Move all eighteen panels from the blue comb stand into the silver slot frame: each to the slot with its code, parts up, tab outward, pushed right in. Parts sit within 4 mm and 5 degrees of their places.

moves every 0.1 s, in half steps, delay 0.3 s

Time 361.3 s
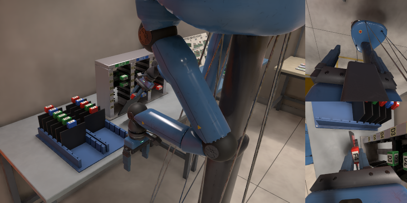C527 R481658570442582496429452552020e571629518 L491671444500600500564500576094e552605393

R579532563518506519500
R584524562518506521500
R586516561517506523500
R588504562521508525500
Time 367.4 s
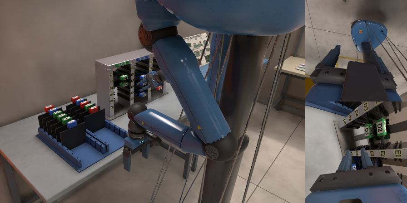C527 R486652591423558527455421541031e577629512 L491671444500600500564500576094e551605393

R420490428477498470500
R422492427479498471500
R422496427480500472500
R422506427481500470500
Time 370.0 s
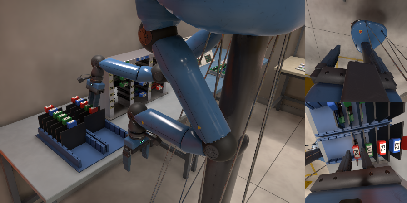C527 R428659539486598484425500566031e514605530 L491671444500600500564500576094e551605393

R500512500
hold
hold
hold
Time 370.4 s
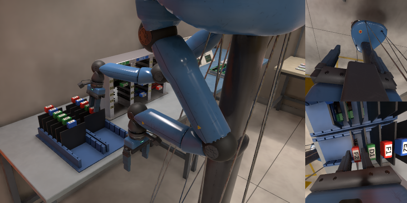C527 R428666539486598484424500566031e514605530 L491671444500600500564500576094e552605393

hold
hold
hold
R500472500
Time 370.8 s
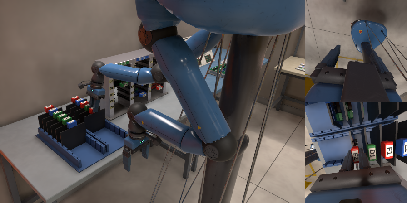C527 R428667539486598484424500566020e514605530 L491671444500600500564500576094e552605393

R500442500
R501418498
R504410501
R528434517501496509500
R554468534503494520500
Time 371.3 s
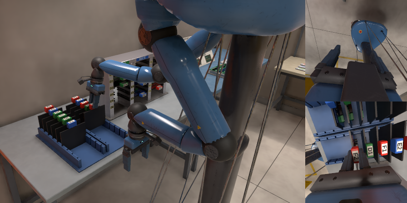C527 R428661539486598484424500566020e514605530 L491671444500600500564500576094e552605393

R575486546504492525500
R583488553504492525500
R581490557504492523500
R579492558505492521500
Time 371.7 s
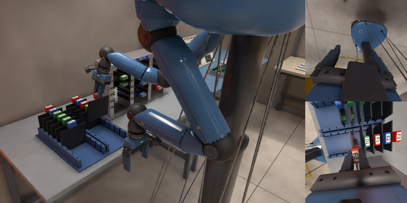C527 R433647543479597485423493564020e521611530 L491671444500600500564500576094e552605393

R576494559505494521500
R576496561504496523500
R578498560506496524500
R581498557509494522500
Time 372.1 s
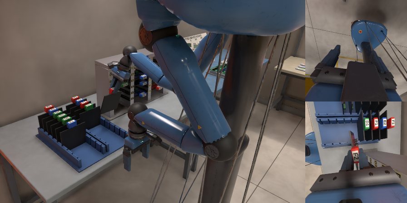C527 R454645557460591487422475558020e540621531 L491671444500600500564500576094e552605393

R583496551509496522500
R587496548511498523500
R588496545513498524500
R588494540513500522500
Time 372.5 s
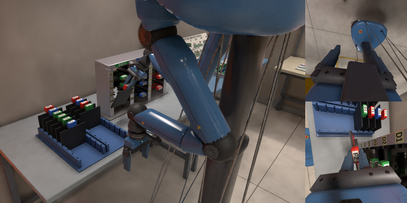C527 R469644569447584489426460554020e557627529 L491671444500600500564500576094e552605393

R591492537516502521500
R591492537518504521500
R589492541518506521500
R589492543520508522500
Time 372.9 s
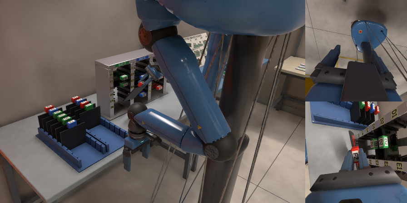C527 R491643580431572496435441548020e570629521 L491671444500600500564500576094e552605393

R586492550522510523500
R582494555522512523500
R574496561523512523500
R567498562523512523500
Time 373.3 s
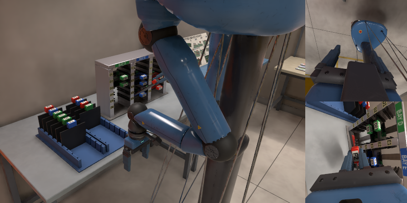C527 R508641588421560507447426542020e575629510 L491671444500600500564500576094e552605393

R559498566523514523500
R554496568524512521500
R548496573524512521500
R543494575524512521500
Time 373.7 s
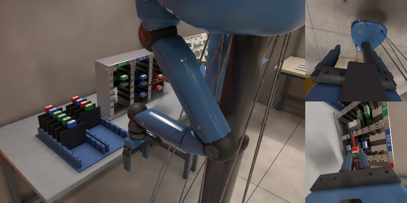C527 R527640603412539526468410529020e574629509 L491671444500600500564500576094e552605393

R537494579524512521500
R533492580524512521500
R526492569519512518500
R521494554514510514500
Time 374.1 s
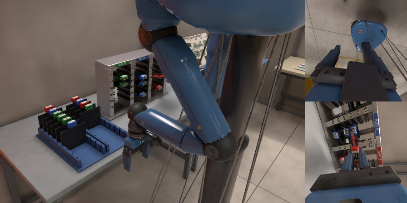C527 R537639619410518539486402514020e574630516 L491671444500600500564500576094e552605393

R512496532510506508500
R505496515505504504500
R502496505
hold
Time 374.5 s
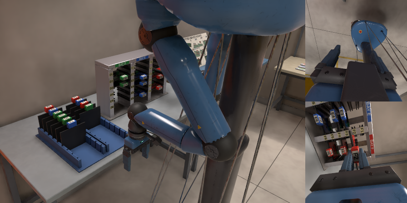C527 R543638634412501547500400501020e577629527 L491671444500600500564500576094e552605393

hold
hold
R485498512501500503500
R469498527
R450498544
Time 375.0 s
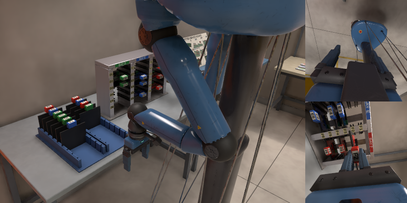C527 R543637635412500548500400500020e577628529 L491671444500600500564500576094e552605393

R435500555
R426498565
R426498565
R440498555
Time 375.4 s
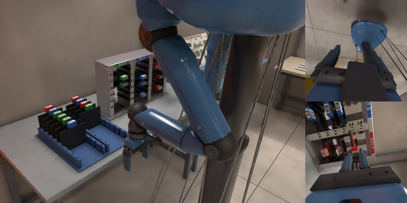C527 R538638639412499548501400500020e577628534 L491671444500600500564500576094e552605393

R457498538
R475498521
R488498510500500500514
R497498501500500500511
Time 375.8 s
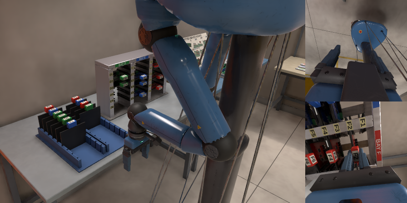C527 R522637653412499548501400499020e574624547 L491671444500600500564500576094e552605393

hold
hold
hold
hold
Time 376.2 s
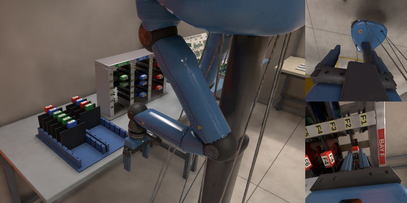C527 R518637657412499548501400500020e572623550 L491671444500600500564500576094e552605393

hold
hold
hold
hold
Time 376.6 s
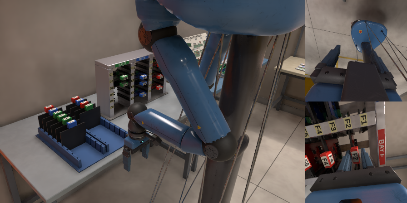C527 R517637657412499548501400499031e572623550 L491671444500600500564500576094e551605393

hold
R523500478
R542502455498500499500
R524512428490500492500
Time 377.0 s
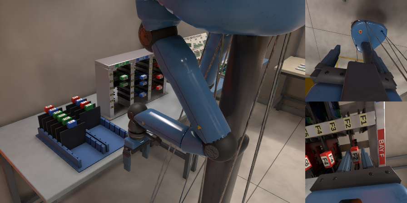C527 R517637657412499548501400499031e572623550 L491671444500600500564500576094e551605393

R489520407482500485500
R465524402478498484500
R453524406476498483500
R445526412476496483500
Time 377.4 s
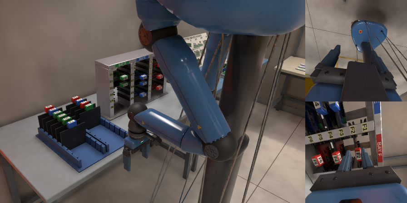C527 R522639645413505548497400505031e574626540 L491671444500600500564500576094e551605393

R439526416476494483500
R436528419476494483500
R436530419478496484500
R433528421478494484500
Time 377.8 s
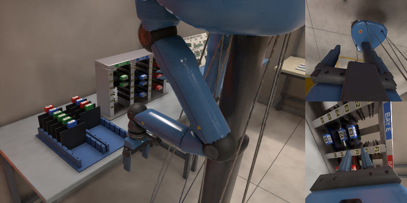C527 R511645624414526544483404522031e573629521 L491671444500600500564500576094e551605393

R431526420477494481500
R429524421477492481500
R425522424477492481500
R427516425476492479500
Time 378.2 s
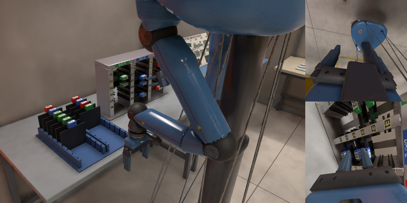C527 R497651606417544535469413537031e575629512 L491671444500600500564500576094e551605393

R427506425476490479500
R426500422476490479500
R426498422478492477500
R428494423479494475500
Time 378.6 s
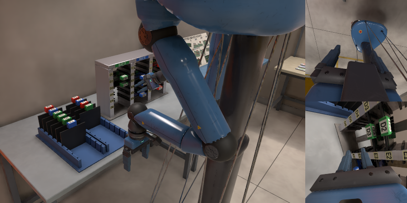C527 R483655591423560523455424548031e575629514 L491671444500600500564500576094e551605393

R429490425479496475500
R427490427482498474500
R427492427482498472500
R423494432484498475500
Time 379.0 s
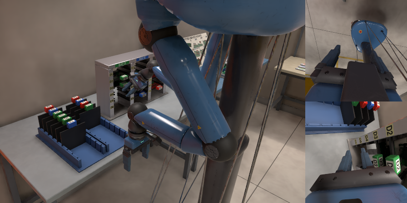C527 R465655572437577507439445557031e567629521 L491671444500600500564500576094e551605393

R419496437484498475500
R415502446484498475500
R412506455483498477500
R413512469482498481500
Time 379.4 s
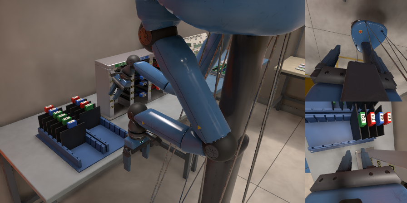C527 R450654558451587497431463562031e549625527 L491671444500600500564500576094e551605393

R419516482481498482500
R435514491484500486500
R454508498487502489500
R473504499489502494500
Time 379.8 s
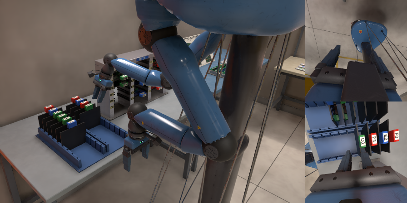C527 R431655547468594485425485564031e525613531 L491671444500600500564500576094e551605393

R487502502
R497500501498500499500
hold
hold
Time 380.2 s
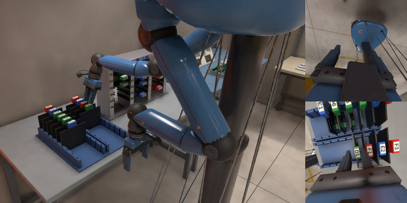C527 R420658545477594475425499566031e510599536 L491671444500600500564500576094e551605393

hold
R500526500
R500548500
R502540501
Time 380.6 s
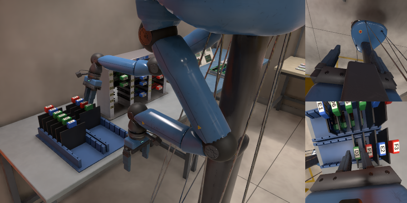C527 R420658546478594474424500566031e509598536 L491671444500600500564500576094e552605393

R500522500499500502469
R500510500
R500504500
hold
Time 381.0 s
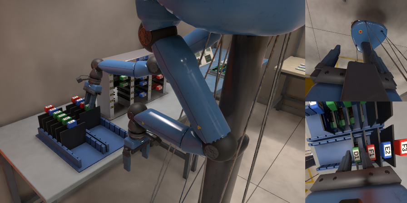C527 R420665546478594474424500565031e508597537 L491671444500600500564500576094e552605393

hold
hold
hold
hold
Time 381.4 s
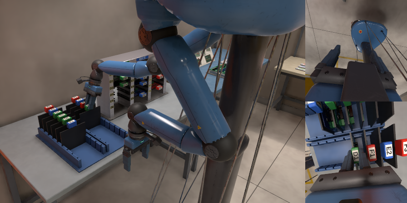C527 R420667545477594474424500566020e508597537 L491671444500600500564500576094e551605393

R500472500
R500442500
R500418500
R503410499502500501500
R512434496510500508500
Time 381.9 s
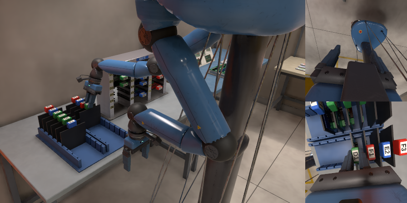C527 R419662546477594474425500566020e509598536 L491671444500600500564500576094e552605393

R525466490520500516500
R539482486525500520500
R549480488525500524500
R555482488527500527500
